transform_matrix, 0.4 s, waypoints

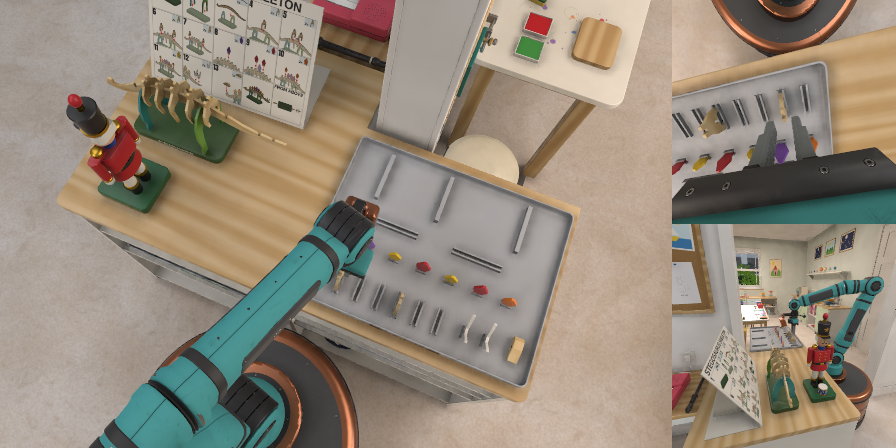R 405 -94 106, 0 0 -100, -1 100 0, 22. Base. Camera 135 -189 1146, 32 13 -94, 39 -92 1
matrix: -1.000 -0.007 -0.001 0.405 -0.007 1.000 0.004 -0.094 0.001 0.004 -1.000 0.106; gripper: 0.022
base: 0.000 0.000 0.000

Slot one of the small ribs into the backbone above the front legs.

matrix: -1.000 -0.008 0.000 0.404 -0.008 1.000 0.000 -0.093 0.000 0.000 -1.000 0.068
